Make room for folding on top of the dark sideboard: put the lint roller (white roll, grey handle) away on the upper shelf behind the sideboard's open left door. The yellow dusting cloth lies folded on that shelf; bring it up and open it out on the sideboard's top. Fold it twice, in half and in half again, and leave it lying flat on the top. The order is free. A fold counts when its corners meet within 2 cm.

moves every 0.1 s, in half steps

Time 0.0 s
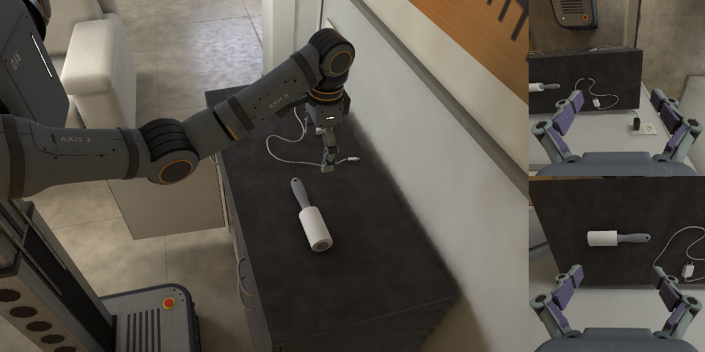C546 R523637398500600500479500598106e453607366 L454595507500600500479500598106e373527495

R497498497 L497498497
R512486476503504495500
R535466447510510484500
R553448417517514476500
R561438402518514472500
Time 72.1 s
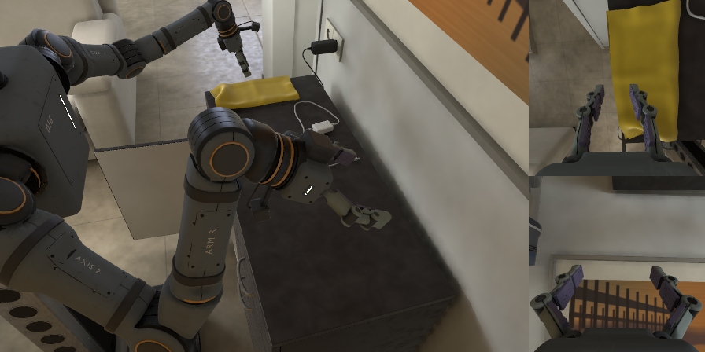C546 R531597337583553518479501598106e457641305 L478678550531595510517504402044e394638498

hold
L497498497500498500500
hold
hold
L499518498
L499538498
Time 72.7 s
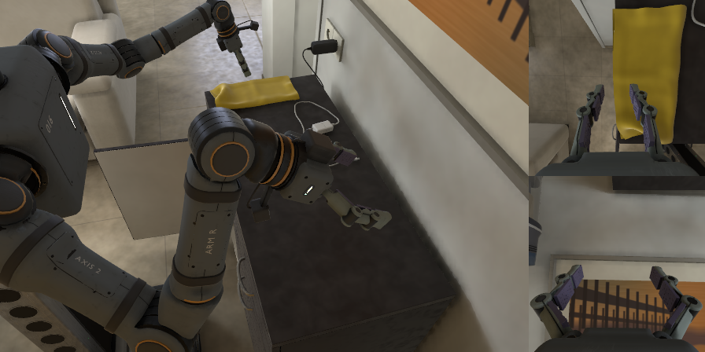C546 R531597337583553518479501598106e457641305 L477678550531595510525502403044e394638498

L499552496
L499550498
L497538497
L497526497500500500485
L497512495
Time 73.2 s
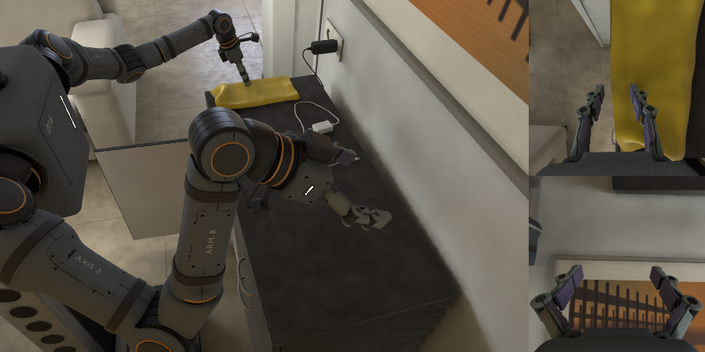C546 R531597337583553518479501598106e457641305 L477688550531595509525502403044e394641496

L500504492500500500474
L501498488
L502498486502500501469
L500498484
L500498484500500500493
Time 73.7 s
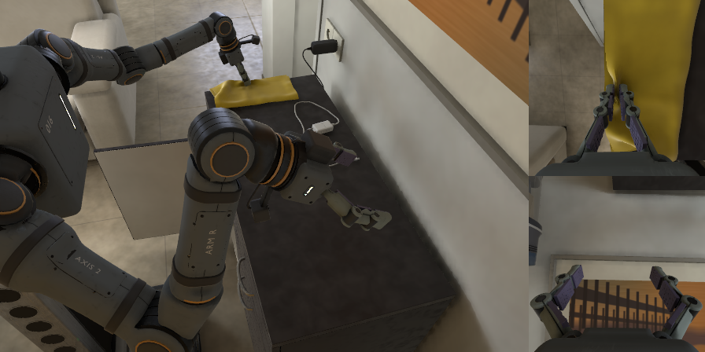C546 R531597337583553518479501598106e457641305 L478689548531595510525502403007e394642495

L500498484
L502496484
hold
L500498492
hold
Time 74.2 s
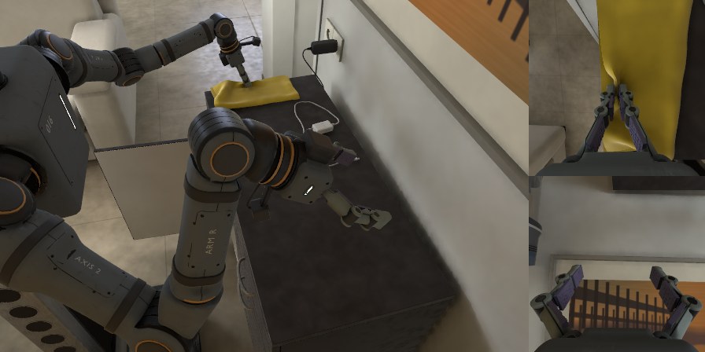C546 R531597337583553518479501598106e457641305 L478689546531595510525502403007e393643495

hold
hold
L504454478505504503500
L509414457510510509500
L513384435515514514500
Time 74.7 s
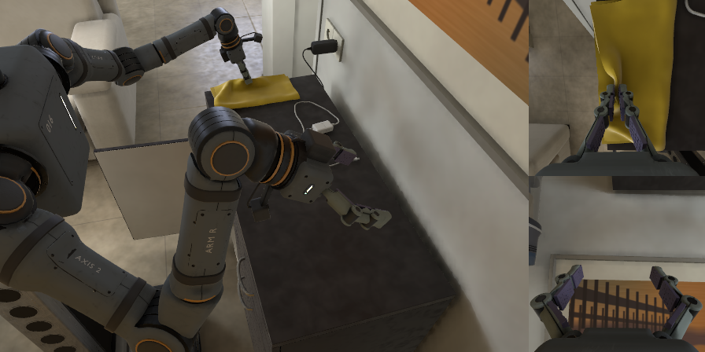C546 R531597337583553518479501598106e457641305 L479681542529595512521506402007e393643495

L515384421518514519500
L518396408523514516500
L520412400528514512500
L519432391534514505500
L518452385538512498500
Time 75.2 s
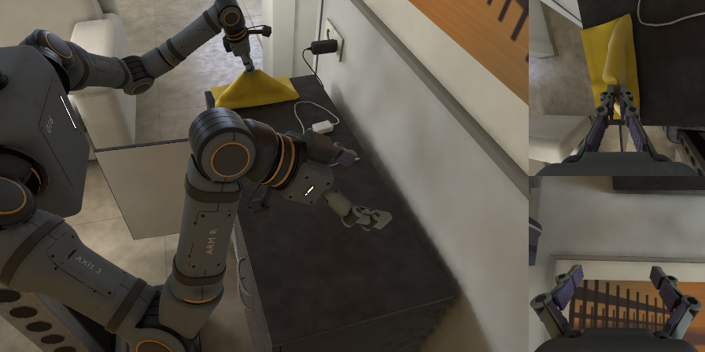C546 R531598337583553518479501598106e457641305 L483662522523593528510527404007e400647490

L520482377537504493500
L521508373531496492500
L523538376520488493500
L521558383513488497500
L518576395506490502500
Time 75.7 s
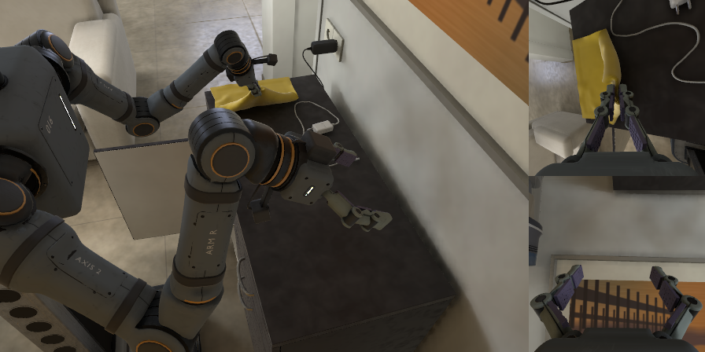C546 R531598336583553518479501598106e457641305 L488668496525585546515543411006e407664463

L515584411501494504500
L510580432
L506568454499500504500
L502560468501502502500
L503554474501504502500
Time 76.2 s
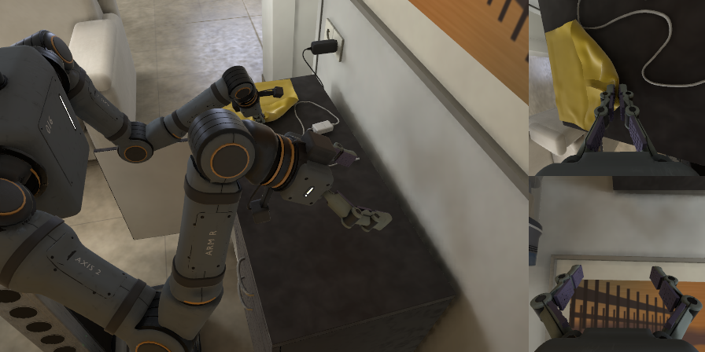C546 R531598336583553518479500598106e457641305 L490683484522586546515544411006e406669443

L501540482
L501520490500502500514
L499506498
hold
hold
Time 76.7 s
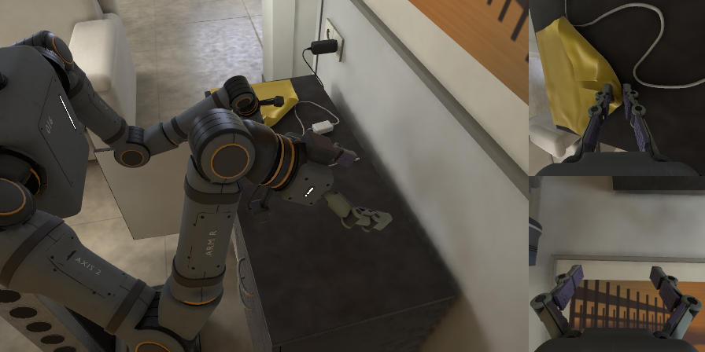C546 R531598336583553518479500598106e457641305 L491687482522586546514544411021e405671440

L498498501500500500520
L498496501
L498488501
L498452499
L498420501501502498500
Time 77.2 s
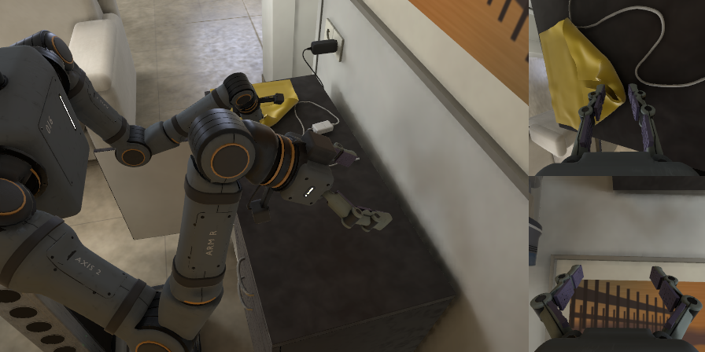C546 R531598336583553518479500598106e457641305 L491683482522586546514544411040e405670440

L497418510499512496500
L495444519500522494500
L492474529495532495500
L486492536489536495500
L481498539482538497500
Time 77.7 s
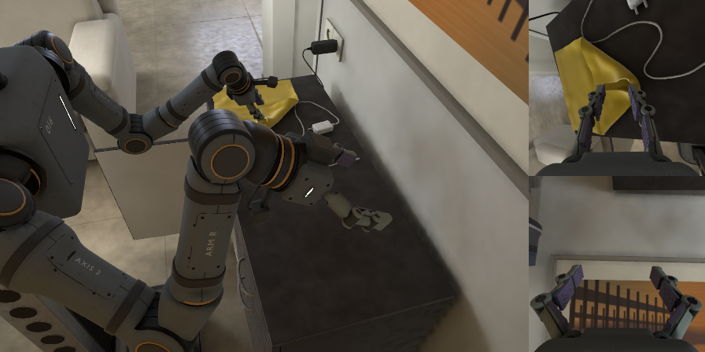C546 R531598336583553518478500598106e457641305 L490674487534586538499541409040e404669452

L477498539477538500500
L471494540474536505500
L467494539471534507500
L463492538469534506500
L463490538470534504500
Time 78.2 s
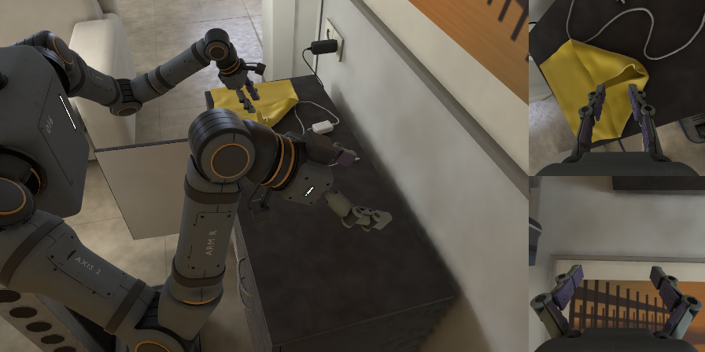C546 R531598337583553518478500598106e457641305 L484674495537592512473523407040e391659481

L464488536468534502500
L464488536469534500500
L464486536468532498500
L464486536468528496500
L472488526476520496500
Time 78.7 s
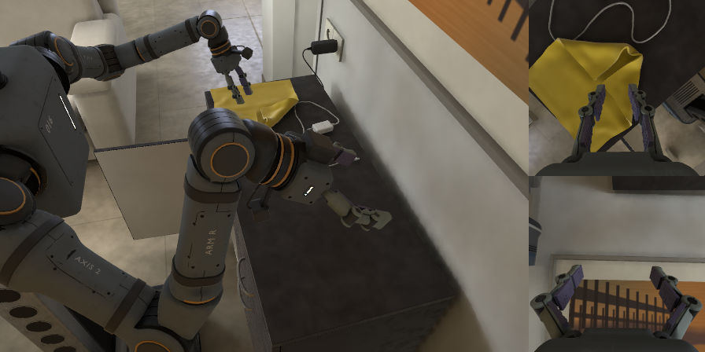C546 R531597337583553518478500598106e457641305 L477672503537591483451503413040e379641499

hold
hold
hold
hold
hold
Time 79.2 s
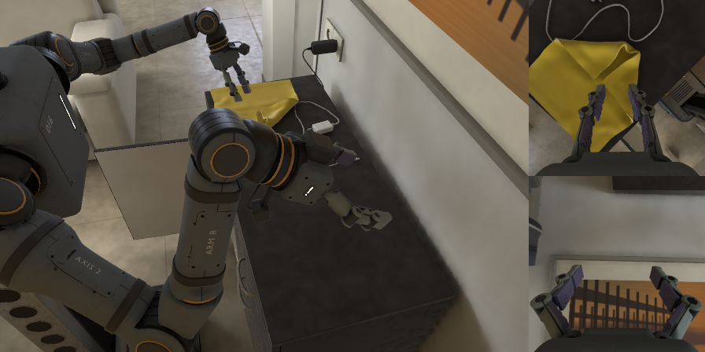C546 R531598337583553518479501598106e457641305 L476671504537590478449500414040e377638501

L520528518502508499503
L541562532502514499503
L544586528502516499503
L531588515
L514566504
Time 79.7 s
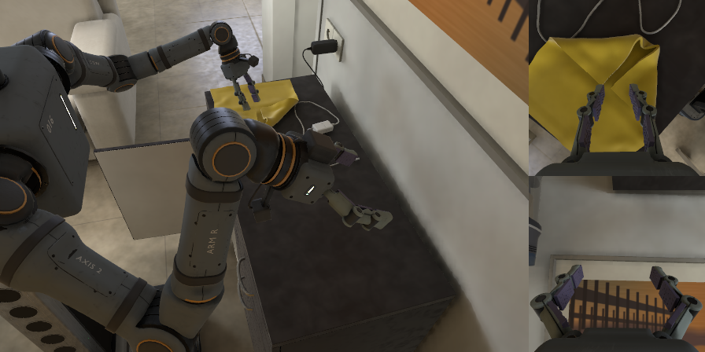C546 R531598337583553518479501598106e457641305 L483685509536590476442501419043e387647493

L500540500504502501486
L495516497
L493506494502500501475
L494500490
L490500489500500500490
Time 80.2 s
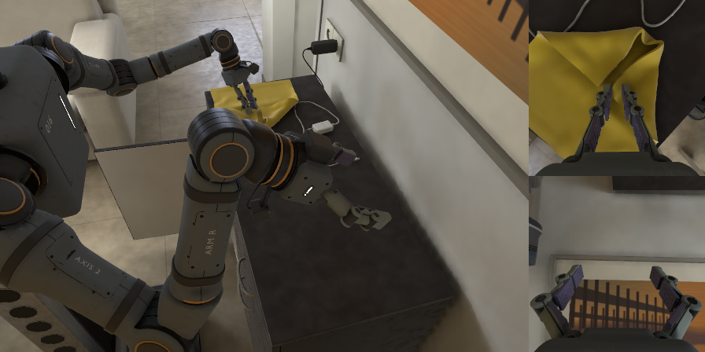C546 R531597337583553518479501598106e457641305 L483689508535591477442502419016e387649491

L489498487501500498491
L489498487500500500493
L489496487
L490498489
L492498492
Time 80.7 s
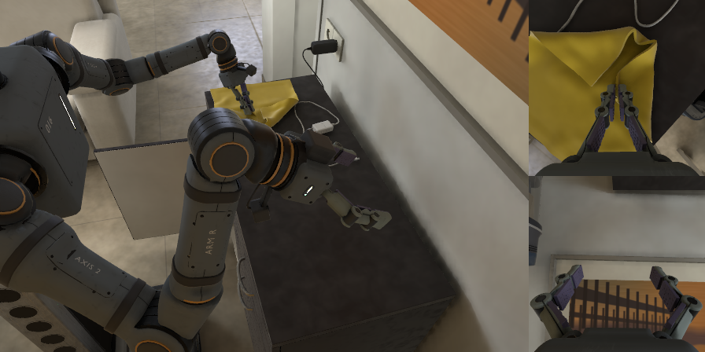C546 R531597337583553518479501598106e457641305 L481689505535591477442502419005e384649492

L495498495
hold
L497498497
hold
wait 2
L482466473512500503500
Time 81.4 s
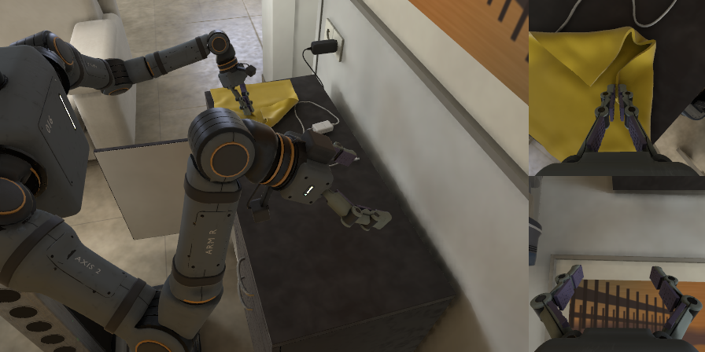C546 R531597337583553518479501598106e457641305 L480689505535591477442502419005e384649492

L465434443525500509500
L448422416534498513500
L439436403536498514500
L434478400533498507500
L435520402527498499500
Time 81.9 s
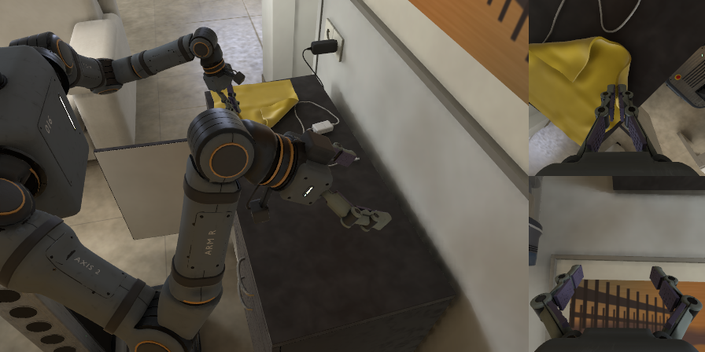C546 R531598336583553518479501598106e457641305 L469678487529596500442518420005e377649493

L442550416520498493500
L452560433515500491500
L470544459508500492500
L485524479503500497517
hold
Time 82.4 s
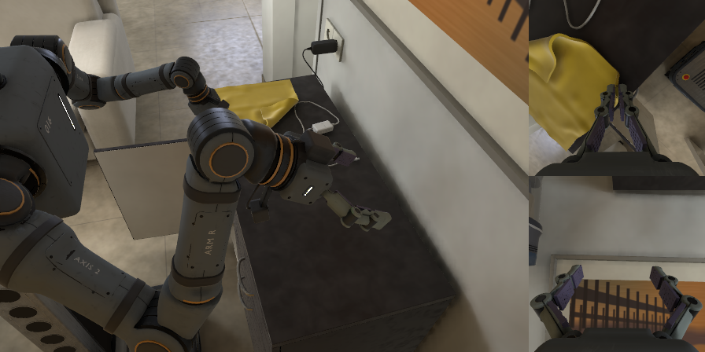C546 R531597336583553518479501598106e457641305 L462687476534594509444528422009e366657485

L498502499
hold
L496498499500500500522
L496496499
L496490499
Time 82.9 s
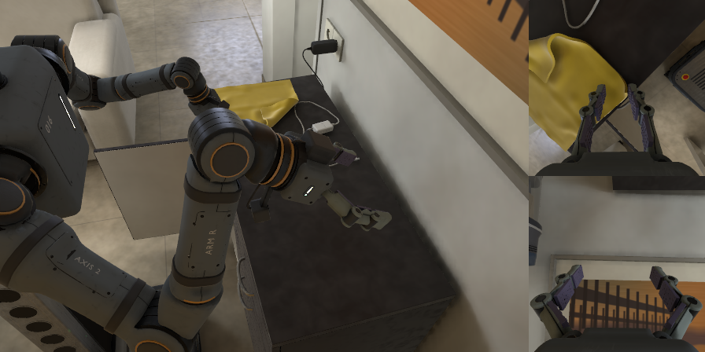C546 R531597337583553518479501598106e457641305 L462687476534594509444527422043e366657485

L498470499
L498446499
L498430499502500501500
L498428501
L498448501502500501500
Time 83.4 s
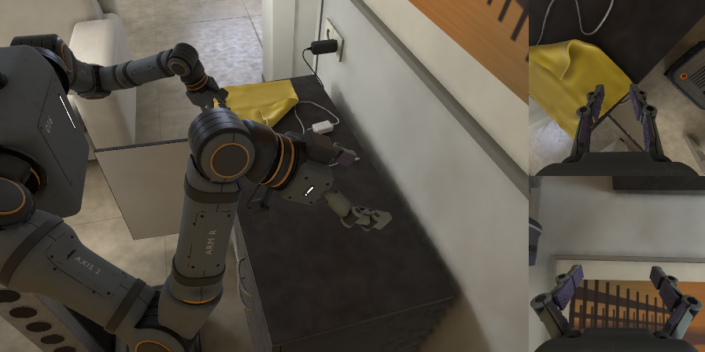C546 R531598337583553518479501598106e457641305 L462676476534594509444528422044e369652490

hold
hold
hold
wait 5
L516498525514526504500
L535498549527552507500
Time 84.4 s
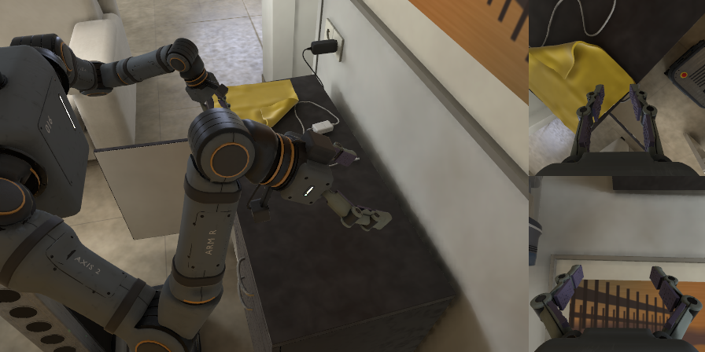C546 R531597337583553518479501598106e457641305 L463674477533594510441529424044e371651491

L550498567536572512500
L556498571540578513497
L556496571541578515497
L554496568543578516500
L555494566542576520500
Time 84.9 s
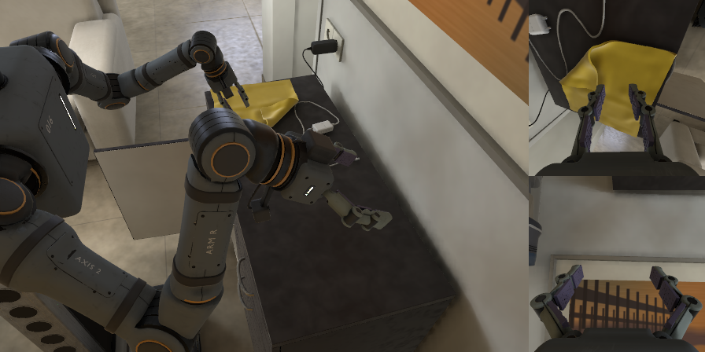C546 R531598337583553518479501598106e457641305 L473674490532593517412536469041e383657485

L555492564544576522500
L555490564543576524500
L554488562542574528500
L552486561541572534500
L547484556538568535500
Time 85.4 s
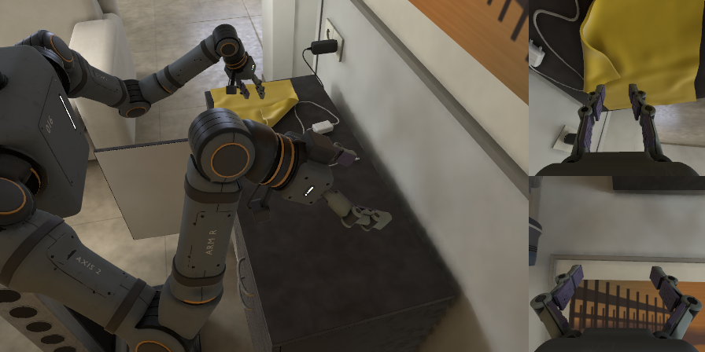C546 R531598337583553518479501598106e457641305 L487673506527592529408516536041e400658477

L533488538528548526500
hold
L503496505507508504500
hold
hold
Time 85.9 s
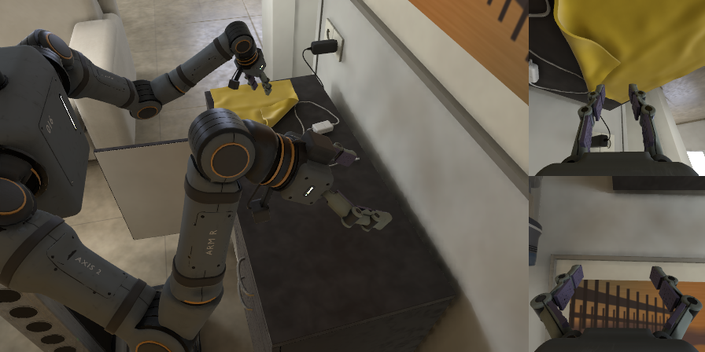C546 R531597337583553518479501598106e457641305 L491671510523591535417500556041e407657474

L498498499
L500518500502498501503
L502552499501494502500
L502580499501494502500
L502586499
